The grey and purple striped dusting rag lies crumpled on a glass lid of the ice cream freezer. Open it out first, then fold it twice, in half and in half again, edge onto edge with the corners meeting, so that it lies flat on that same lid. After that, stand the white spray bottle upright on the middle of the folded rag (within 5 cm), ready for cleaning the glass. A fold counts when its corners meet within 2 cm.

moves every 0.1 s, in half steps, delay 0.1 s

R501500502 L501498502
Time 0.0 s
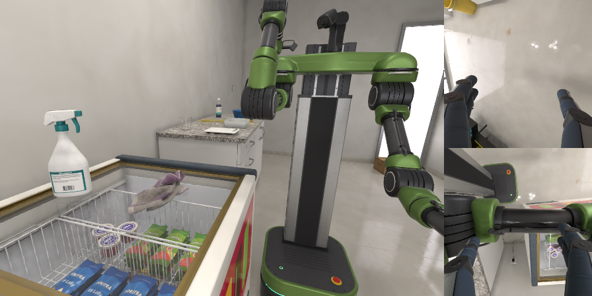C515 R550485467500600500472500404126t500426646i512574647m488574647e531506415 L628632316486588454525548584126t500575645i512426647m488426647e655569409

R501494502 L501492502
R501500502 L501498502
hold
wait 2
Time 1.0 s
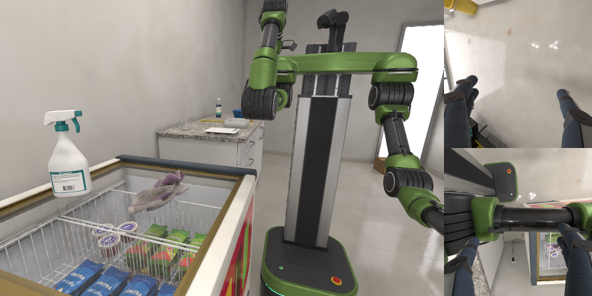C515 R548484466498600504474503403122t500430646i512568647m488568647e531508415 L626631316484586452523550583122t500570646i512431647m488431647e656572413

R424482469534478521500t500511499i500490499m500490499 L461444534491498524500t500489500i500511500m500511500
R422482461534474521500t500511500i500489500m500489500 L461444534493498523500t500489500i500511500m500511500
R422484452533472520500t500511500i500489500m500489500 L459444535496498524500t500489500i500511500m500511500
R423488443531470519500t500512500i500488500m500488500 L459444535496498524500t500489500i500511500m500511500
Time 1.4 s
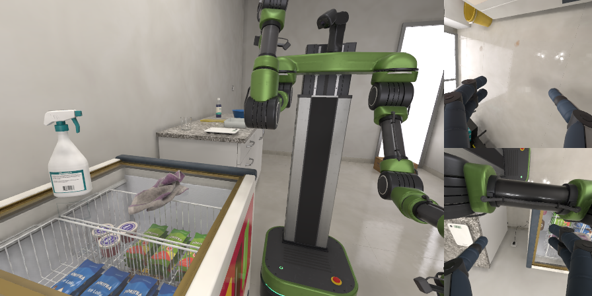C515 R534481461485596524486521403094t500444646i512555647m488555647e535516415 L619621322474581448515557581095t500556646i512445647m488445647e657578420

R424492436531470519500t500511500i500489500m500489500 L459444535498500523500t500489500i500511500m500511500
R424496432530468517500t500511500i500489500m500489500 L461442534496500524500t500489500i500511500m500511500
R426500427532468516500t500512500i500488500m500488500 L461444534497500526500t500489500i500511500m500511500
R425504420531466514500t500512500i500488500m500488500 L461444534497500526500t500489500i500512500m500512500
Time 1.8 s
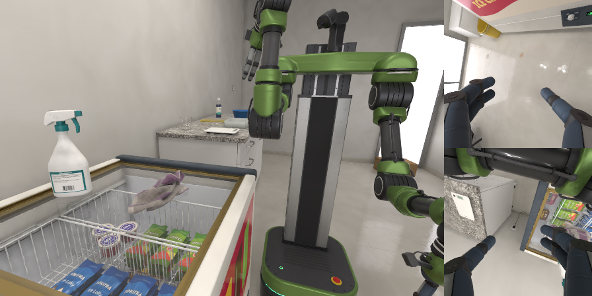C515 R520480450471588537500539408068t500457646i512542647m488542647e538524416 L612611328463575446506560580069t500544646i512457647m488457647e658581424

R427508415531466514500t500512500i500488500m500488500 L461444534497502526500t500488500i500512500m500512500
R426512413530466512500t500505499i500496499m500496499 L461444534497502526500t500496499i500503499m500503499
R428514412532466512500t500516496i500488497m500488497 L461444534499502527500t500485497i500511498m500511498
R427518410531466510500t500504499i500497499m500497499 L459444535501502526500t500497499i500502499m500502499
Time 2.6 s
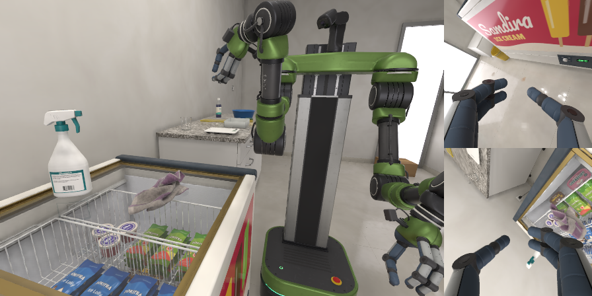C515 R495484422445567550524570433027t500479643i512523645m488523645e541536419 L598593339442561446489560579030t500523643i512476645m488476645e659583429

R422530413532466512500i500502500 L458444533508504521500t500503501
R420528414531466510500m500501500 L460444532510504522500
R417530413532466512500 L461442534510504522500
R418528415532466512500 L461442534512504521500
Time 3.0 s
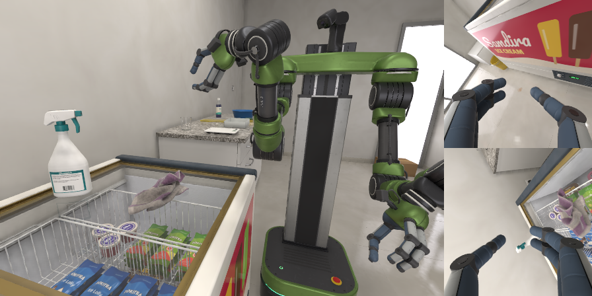C515 R479490404430551550531585457040t500471646i512528647m488528647e541542422 L590582345433555451483553583040t500529645i512472647m488472647e657583429

R416528416532464512500 L460442532513502518500
R417528417530464512500 L460444532515502517500
R415528418530464512500 L458444533515502517500
R416528420530464512500 L458444533517504517500
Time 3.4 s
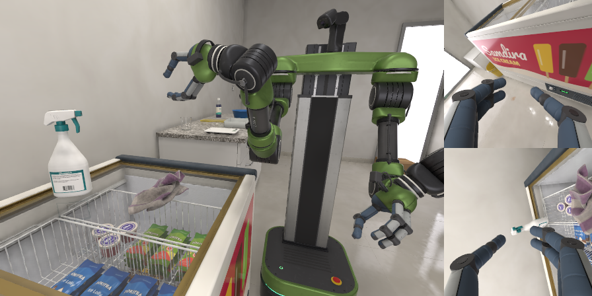C515 R464495389418537543532593480040t500471646i512528646m488528647e538545425 L582572351426551456479544587040t500529645i512472647m488472647e655582427

R417526422529464511500 L460442532518504514500
R420526423529462511500 L460442532520502510500
R421526425529462511500 L460442532524500509500
R424528427529462511500 L458442533525500506500
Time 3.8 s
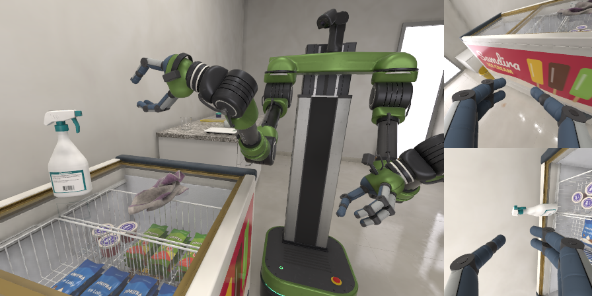C515 R449500375408526531528596504040t500471646i512528646m488528647e534547427 L575563356422550463477533592040t500529645i512472647m488472647e651579424

R428528430529462511500 L458442533525500506500
R431530433528460509500 L460442532525500506500
R435530436528460509500 L460442532523500507500
R438532438528460509500 L460442532521498508500
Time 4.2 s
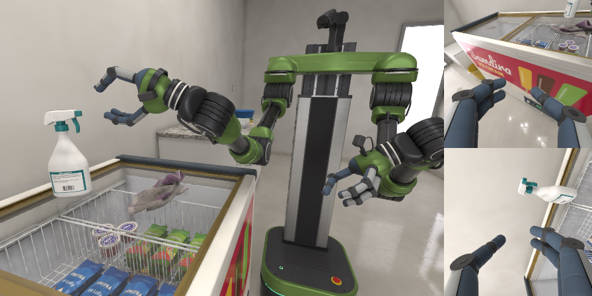C515 R436505362402517514520595526040t500471646i512528646m488528647e530548430 L567553362420553470476517595040t500529645i512472647m488472647e646575420

R442532441528460509500 L461442534520498506500
R444534447528460507500 L459442535519498507500
R452532454527462505500 L462446531519496507500
R469522471520474504500 L473462523
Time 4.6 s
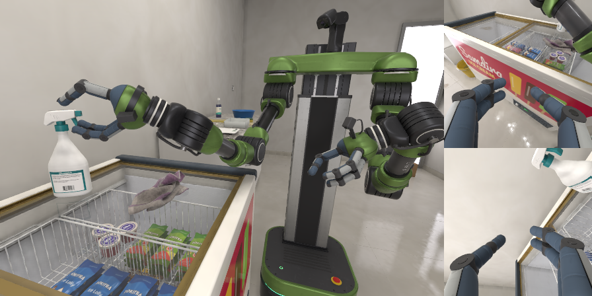C515 R425512352401512494508589545040t500471646i512528646m488528647e524549433 L560543368419553476474505596040t500529645i512472647m488472647e641571418

R487508486
hold
hold
hold
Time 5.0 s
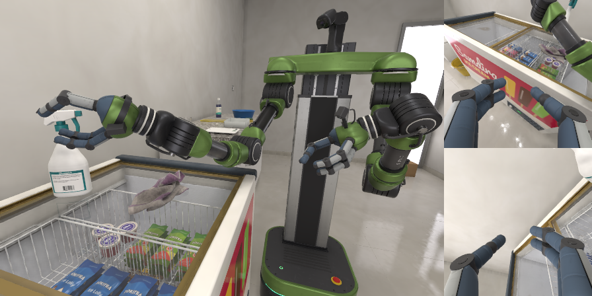C515 R422514348402512486503586551040t500471646i512528646m488528647e523549434 L557539370418553477473500596040t500529645i512472647m488472647e640571418

R502496504
hold
L504498503
hold
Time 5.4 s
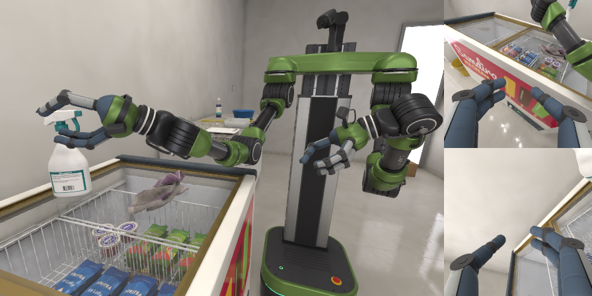C515 R422514348402512486503586551040t500471646i512528646m488528647e523549434 L557539370418553477473500596040t500529645i512472647m488472647e640571418

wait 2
L503496501
R504486503e499488498 L503488501e499488498
R504470503e499470498 L504472503e499472498
R504450503e499454498 L504452503e498454496
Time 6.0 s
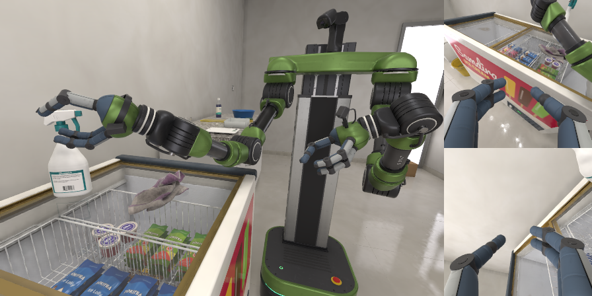C515 R422514348402512486503586551040t500471646i512528646m488528647e523547434 L557538370418553477473500596040t500529645i512472647m488472647e640569418

R504436503e498444496 L504438503e497444495
R504436503e498444496 L504438503e497442493
R504442503e499446498 L503444501e498446496
R504450503e500448500 L503452501e500450500
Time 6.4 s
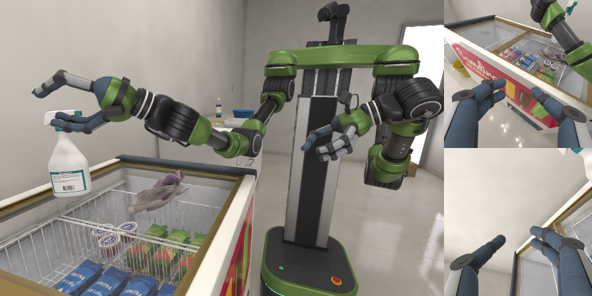C515 R422504348402512486503586551040t500471646i512528646m488528647e523538434 L558529370418553477473500596040t500529645i512472647m488472647e640560417

R504462503e501454502 L503464501e504456505
L503480501
hold
hold
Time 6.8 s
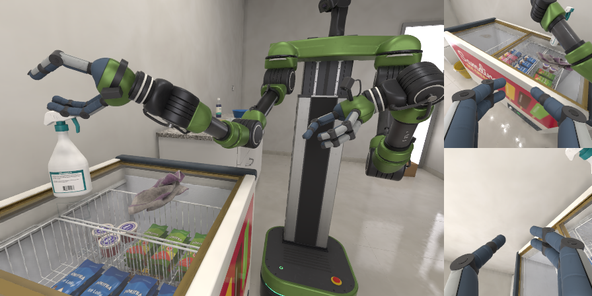C515 R422498348402512486503586551040t500471646i512528646m488528647e523533434 L558523370418553477473501596040t500529645i512472647m488472647e640555418

hold
hold
hold
R504492503 L504494503
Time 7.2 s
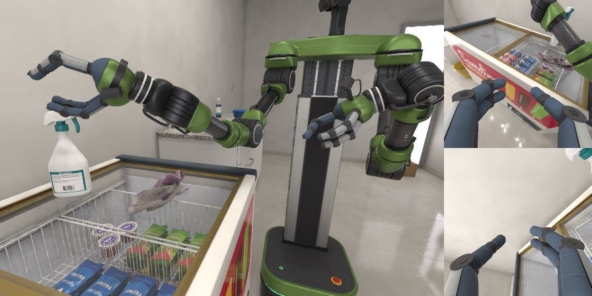C515 R422498348402512486503586551040t500471646i512528646m488528647e523533434 L558523370418553477473500596040t500529645i512472647m488472647e640555418

R504482503e499482498 L504484503e499484498
R504466503e499468498 L503470501e499468498
R504454503e500454500 L501458502e500456500
R504456505e500456500 L504458503e500456500
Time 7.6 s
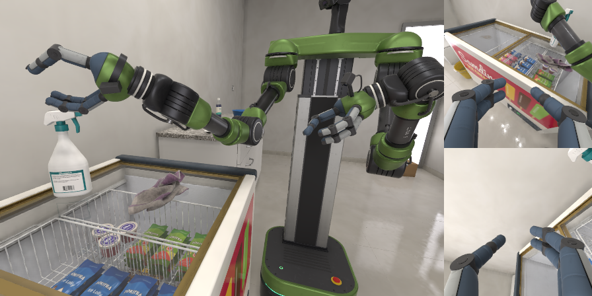C515 R422494348402512486503586551040t500471646i512528646m488528647e523529434 L557519370418553477473500596040t500529645i512472647m488472647e640551418

R504470505e500468500 L504470503e500470500
L504486503
hold
R503496501
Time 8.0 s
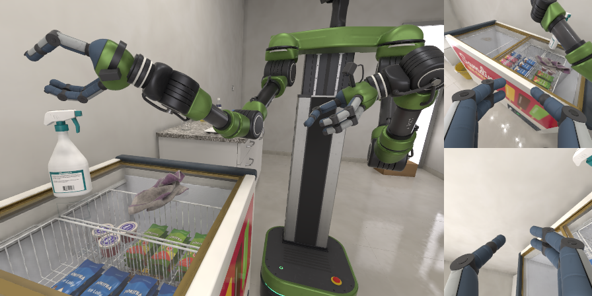C515 R422491348402512486503586551040t500471646i512528646m488528647e523525435 L558516370418553477473500596040t500529645i512472647m488472647e640547418

hold
hold
R483506517499484503500t500502500i500499500m500498500
R463520529500470504500t500503499i500498500m500497499
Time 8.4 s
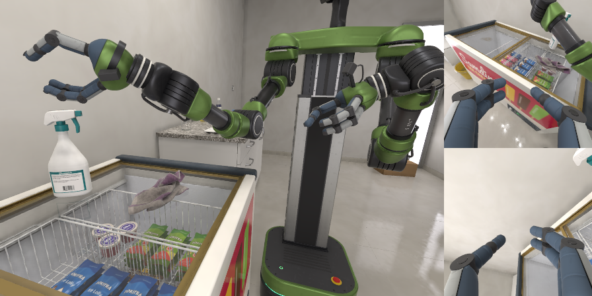C515 R422491348402511484502586551040t500471646i512528646m488528647e523526435 L558516370418553477473500596040t500529645i512472647m488472647e640547418

R452540540504460503500t500509498i500493499m500492498
R460552543508458498500t500503500i500498500m500497500
R476566542514458491500t500499500i500500501m500501500
R489574543517460485500t500496501i500502501m500503501
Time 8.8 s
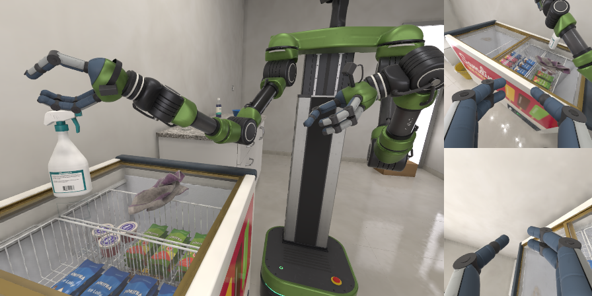C515 R414500354409513461490584553031t500476645i512524646m488523646e518535447 L557516370418553477473500596040t500529645i512472647m488472647e640547418

R503578540521464479500
R512580539521468475500
R520582537523472469500 L503498501
R524584537523476469500
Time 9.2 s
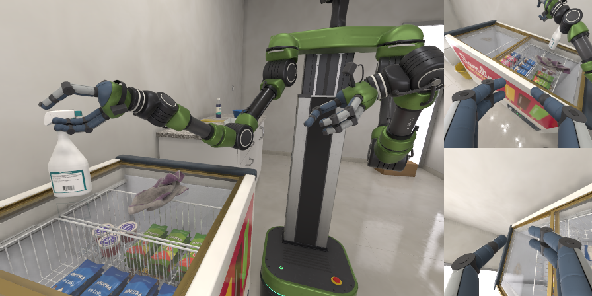C515 R415515360421531447489578561035t500473645i512525647m488525647e517541456 L558516370418553477473500596040t500529645i512472647m488472647e640547418

R533582538524480467500
R537582538526482466500
R545576539525484464500
R547576540525486464500
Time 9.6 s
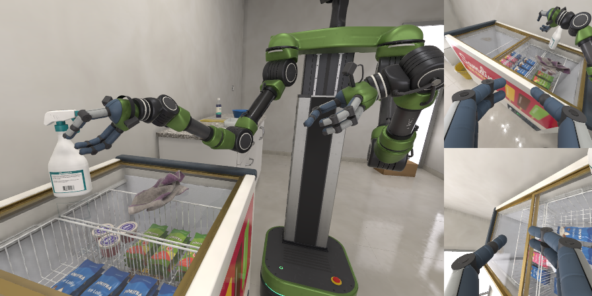C515 R421530367436553445497570571035t500473645i512525647m488525647e518546461 L558516370418553477473500596040t500529645i512472647m488472647e640547418

R553570542525488464500
R555566543527492463500
R559562545527494463500
R560558547529496462500
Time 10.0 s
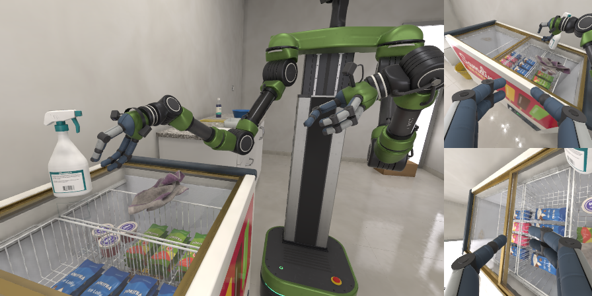C515 R430543374453574451507558581035t500473645i512525647m488525647e520548464 L558515370418553477473500596040t500529645i512472647m488472647e640547418

R563554550529498462500
R565550554529500462500
R567544555527502463500
R568540556528504465500
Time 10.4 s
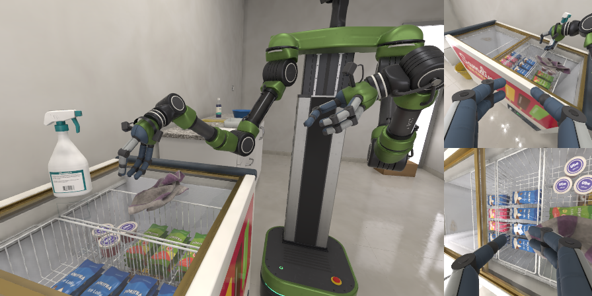C515 R442553383472589464518541589035t500473645i512525647m488525647e521550466 L558516370418553477473500596040t500529645i512472647m488472647e640547418

R569536558530506464500
R570530560530508464500
R570524560530512466500
R569520563530514466500
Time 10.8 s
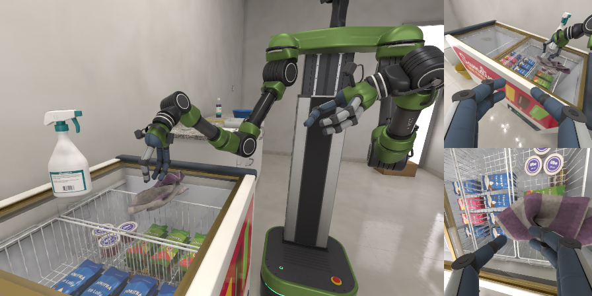C515 R454559393491598481529521594035t500473645i512525647m488525647e523552467 L558516370418553477473500596040t500529645i512472647m488472647e640547418

R569512563529514469500
R564504561528516469500
R547500544521512479500
hold
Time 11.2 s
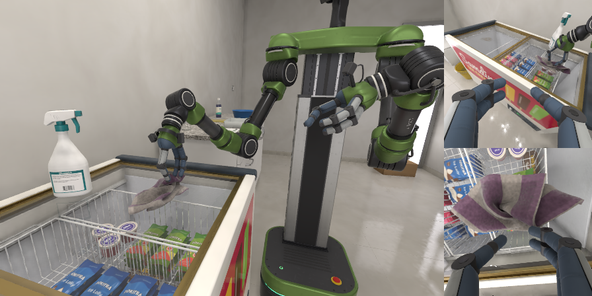C515 R465561404507600497539500592035t500473645i512525647m488525647e524553467 L558515370418553477473500596040t500529645i512472647m488472647e640547418

hold
hold
hold
hold
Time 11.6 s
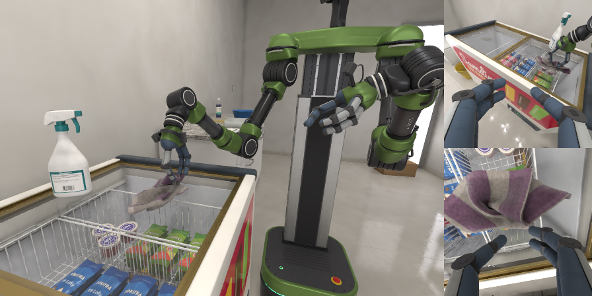C515 R466561405509600499540497592035t500473645i512525647m488525647e524553467 L558515370418553477473500596040t500529645i512472647m488472647e640547418

hold
R505496502
hold
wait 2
R503528501501498502500
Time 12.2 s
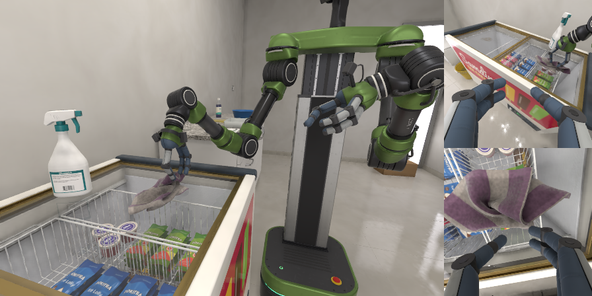C515 R467561405509600499540497592035t500473645i512525647m488525647e524553467 L558515370418553477473500596040t500529645i512472647m488472647e640547418

R504558503500498504500
R505570502500498504500
R505558502500498504500
R504542500
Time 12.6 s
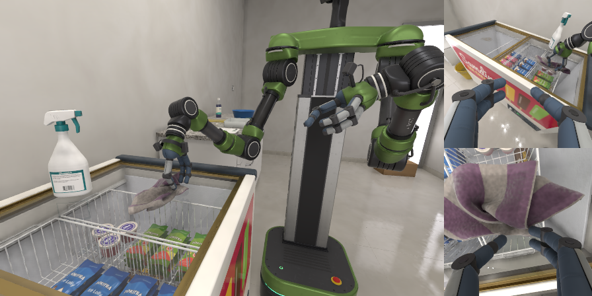C515 R467571405507600499538498592035t500473645i512525647m488525647e528556470 L558516370418553477473500596040t500529645i512472647m488472647e640547418

R504534503
R503522501
R502512504501500502500
Ri500501500
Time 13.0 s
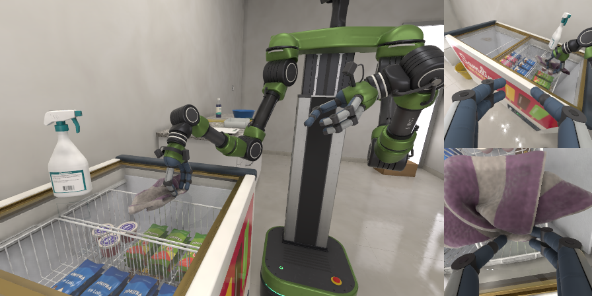C515 R467575405506600499538499592035t500473645i512525647m488525647e530557471 L558515370418553477473500596040t500529645i512472647m488472647e640547418

R501508502
hold
Rt500499501
Ri500501500
hold
R502508504i500501501
Rt500498501
hold
Rt500499501m500499500
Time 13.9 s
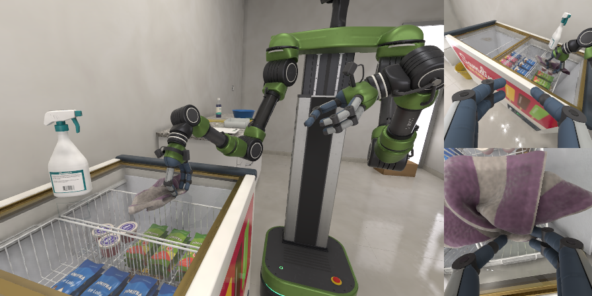C515 R467575404505600499538499592035t500474645i512526646m488525647e530557471 L558515370418553477473500596040t500529645i512472647m488472647e640547418

R502506504t500504500i500496500m500495500
R502504504t500505500
R502502504i500496500m500495500
Rt500505500i500496500m500495500
Rt500504500i500496500m500495500
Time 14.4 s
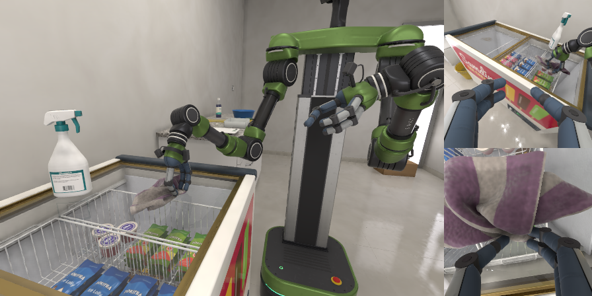C515 R467575405505600500538498592025t500478645i512522646m488520647e530557471 L558516370418553477473500596040t500529645i512472647m488472647e640547418

R504502503502500499500t500504500i500496500m500495500
Rt500504501i500496501m500495500
R503502501504500498500t500504501i500496501m500495500
Rt500504500i500496500m500495500
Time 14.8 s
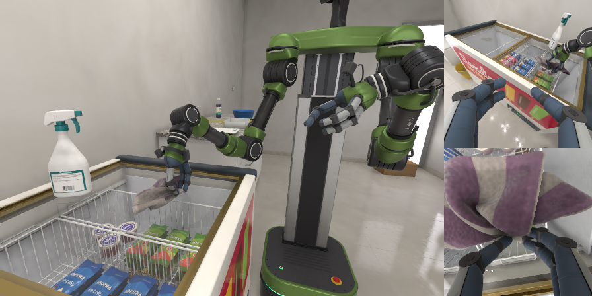C515 R467575405505600500538498592016t500483646i512518647m488514647e530557471 L558515370418553477473500596040t500529645i512472647m488472647e640547418

Rt500505500i500495500m500495500
R502504504t500505500i500495500m500495500
Rt500505500i500495500m500494500
Rt500505500i500495500m500494500
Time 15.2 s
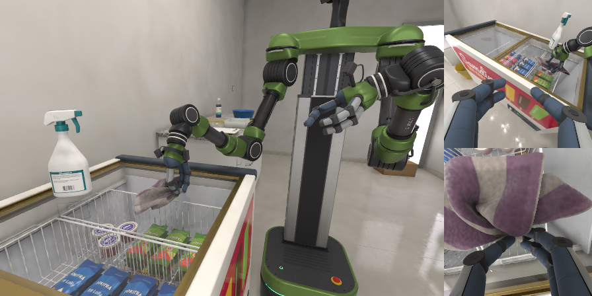C515 R467575404506600501538497592007t500488646i512514647m488509647e530557470 L558515370418553477473500596040t500529645i512472647m488472647e640547418

Rt500505500i500494500m500494500
Rt500505500i500494500m500493500
Rt500500499i500494499m500493499
Rt500500499i500493499
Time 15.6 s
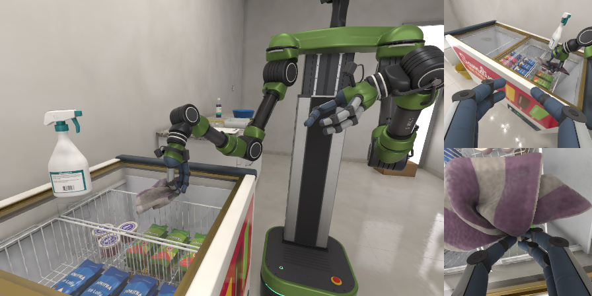C515 R467574405506600501538497592002t500490646i512511648m488505648e530557470 L558515370418553477473500596040t500529645i512472647m488472647e640547418

Rt500511496i500492497m500491496
Rt500523489i500483492m500483490
Rt500533480i500476486m500475484
Rt500533478i500475486m500474483
Rm500475484
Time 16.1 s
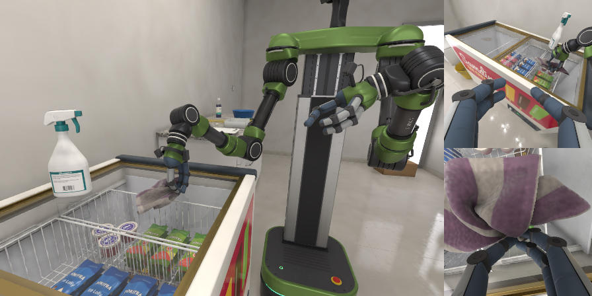C515 R467575405506600501538497592000t500492645i512508646m488502647e530557470 L558515370418553477473500596040t500529645i512472647m488472647e640547418

hold
R503488501498498501500t500531480 L497500504500502500500t500499500i500501500m500501500
R505454497497496504500 L485502509501506502500t500495499i500504499m500504499
R506416495494494507500 L473506517501510502500t500499500i500501500m500501500
R507390492493492508500m500476485 L466506522499512503500
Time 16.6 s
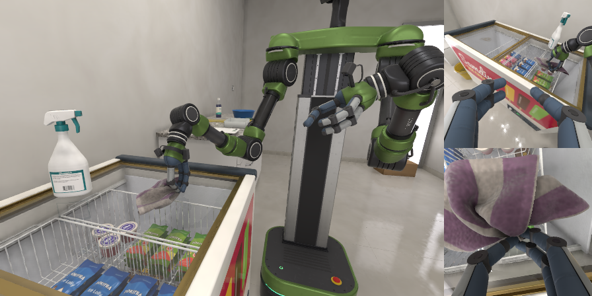C515 R467571404505600500537498593000t500493645i512508646m488502646e529556469 L556516371418553478475500597036t500527645i512474646m488474646e639547418

R509384491491492509500 L466506522499512503500
R509384491491492509500 L465506521499510503500
R509386491492492511500 L464506521499510503500i500499500
R509384491493492510500 L464508521499512503500
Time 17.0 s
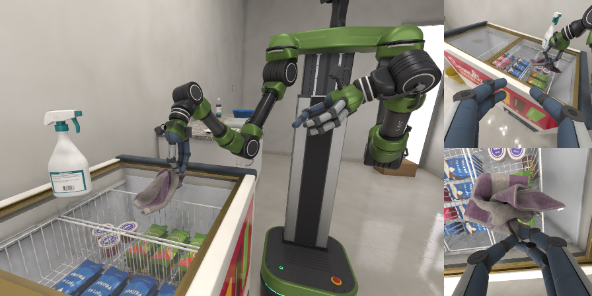C515 R468552402499600495532505595000t500493645i512508646m488502646e524551464 L549517374416552484481500598037t500528645i512474646m488474646e636546419

R511386490493490510500 L464508521500512504500
R512386488492490511500 L465506521502512504500
R513386485490490511500 L465506521500512504500
R514388482488488512500 L465506521499512503500
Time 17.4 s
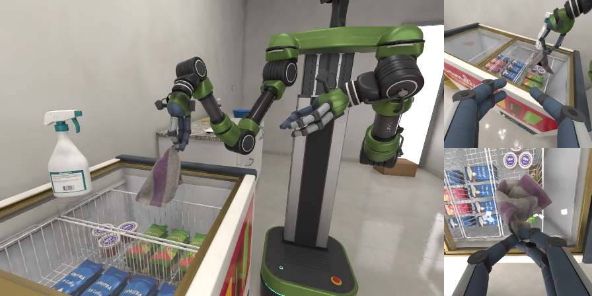C515 R469532400493599490526511596000t500493644i512508646m488502646e518544458 L543519378414550490488500599038t500528645i512473647m488474646e633545419

R517388479487488515500 L465506523499512503500
R518390476487486515500 L465506523501512502500
R519390474488486517500 L465506523499512503500
R520392473486484518500 L464506521499512503500
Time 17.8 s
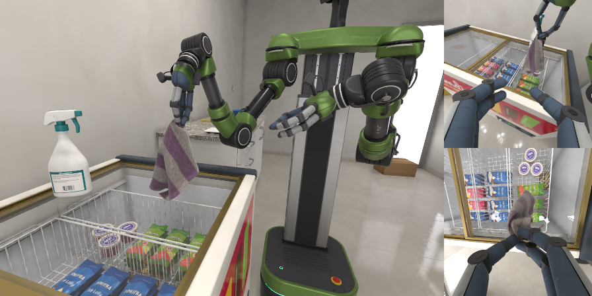C515 R471513396486597482518520596000t500493644i512508646m488502646e514535451 L536520382413549497496499600038t500528645i512473647m488474646e630543420

R520392473486484518500 L465506521499510503500
R519392474485486516500 L465506521499510503500
R517404479487488515500 L469506519501510502500
R514438487 L482504513
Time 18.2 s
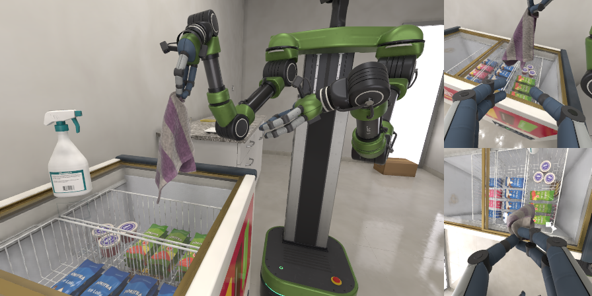C515 R474494391478594473507529595000t500493644i512508646m488502646e510525445 L529521385412548502502500600038t500528645i512473647m488474646e627541420

hold
R504492500
hold
hold
